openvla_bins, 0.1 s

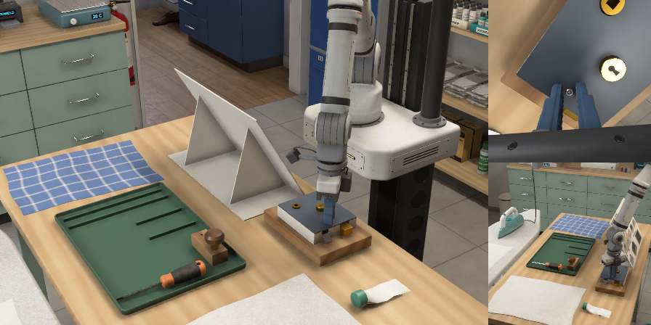R 195 123 1564, 3 88 47, 25 -46 85, 14. Base. Camera 933, -2 -88 -47

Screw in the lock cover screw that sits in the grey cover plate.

128 128 128 128 128 128 32 128 128 128
